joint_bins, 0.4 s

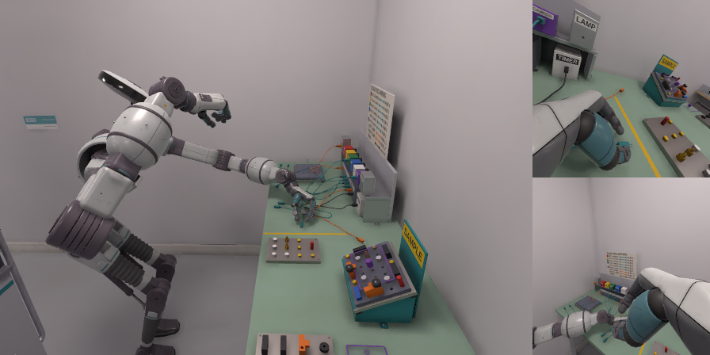R joints 113 80 -34 133 105 -65 61, 495 -205 524, 11 62 -78, 96 15 25, 9, tips 21 37 153, 23 79 155, 9 54 92. L joints 89 27 -67 80 92 -37 33, 830 -121 34, -29 -77 -58, -94 32 4, 12, tips 21 -35 153, 23 -81 155, 9 -54 93. Torso joints 392. Base. Camera 579 -1358 786, 7 92 -40, 100 -9 -4

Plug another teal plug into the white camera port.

128 129 128 128 128 129 127 20 128 128 128 128 128 128 128 128 128 124 126 129 124 128 130 123 26 128 128 128 128 128 128 128 128 128 128 128 128 128
